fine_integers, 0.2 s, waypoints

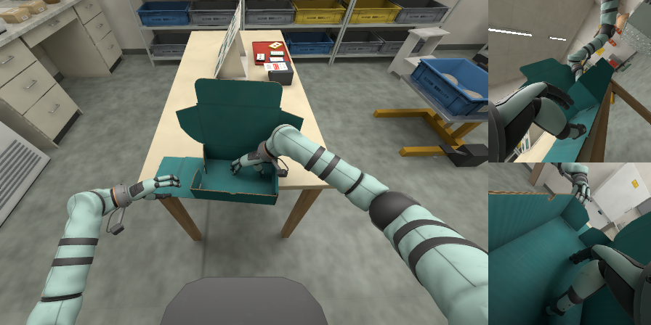R 500 -14 793, 1 3 -100, 13 99 3, 81, tips 13 -10 103, 18 88 105, 3 90 105. L 424 222 819, 32 -60 -74, -35 65 -68, 40, tips 13 -13 104, 18 -66 105, 3 -66 105. Base. Head 0 45. Camera 148 -1 1334, 59 0 -80, 0 -100 0
49987,-1353,79268,2053,31232,458,8060,1272,-1022,10258,1774,8772,10472,340,9018,10505,42411,22211,81866,-6798,26883,-10489,4039,1285,-1296,10416,1780,-6575,10531,339,-6613,10516,0,0,0,-10,7815

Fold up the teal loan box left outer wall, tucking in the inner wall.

49973,-1441,78066,2145,31311,172,8060,1560,-599,10361,1772,8940,10471,142,9128,10607,38605,22265,80483,-7198,25484,-12009,4878,1285,-766,10417,1781,-7111,10533,340,-6974,10515,3,-16,0,-12,7815
